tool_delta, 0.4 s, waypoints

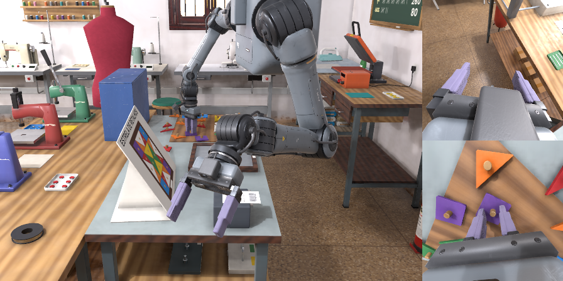R -103 618 1857, 0 100 0, -70 0 71, 30. L -30 393 636, -40 64 -65, -86 0 52, 94. Base. Camera 1489, 0 34 94, 100 0 0

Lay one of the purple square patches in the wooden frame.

R499501501501500500470 L499501501 B501500500
